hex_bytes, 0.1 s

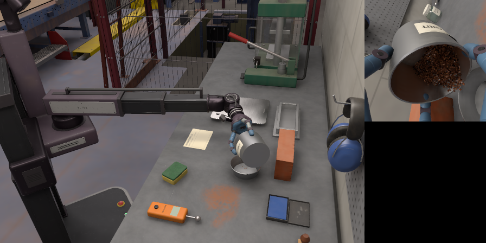R 206 770 988, 16 16 -97, -3 99 16, 102, tips 0 -56 147, 54 32 147, -51 30 147. Camera 926, -4 55 83, 100 7 0

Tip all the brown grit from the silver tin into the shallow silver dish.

800800800800800800629800800800800800800800800800
